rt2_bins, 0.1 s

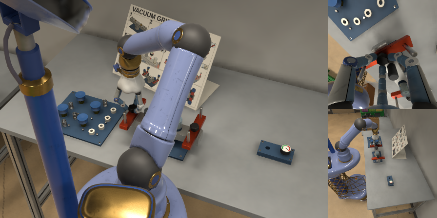R 471 98 135, 0 0 -100, 24 -97 0, 28, tips 0 -23 146, 19 12 147, -18 11 146. Base. Camera -602 -137 1145, 73 9 -68, 13 -99 1

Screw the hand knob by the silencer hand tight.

0 128 128 130 128 128 133 204 128 128 128 128 128 128 128 128 128 128 128 128
